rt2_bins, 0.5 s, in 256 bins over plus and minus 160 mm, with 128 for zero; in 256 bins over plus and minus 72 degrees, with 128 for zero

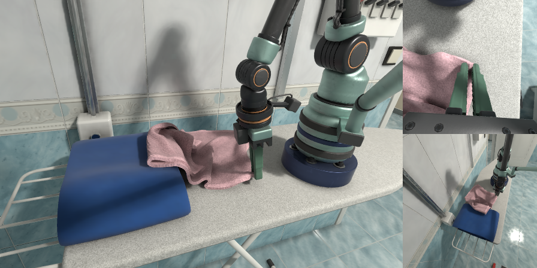R 127 154 919, -15 -18 -97, -58 82 -6, 6. Camera 69 610 1244, 36 -81 -47, -90 -43 5

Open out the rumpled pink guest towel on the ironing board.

0 91 114 117 117 138 146 242
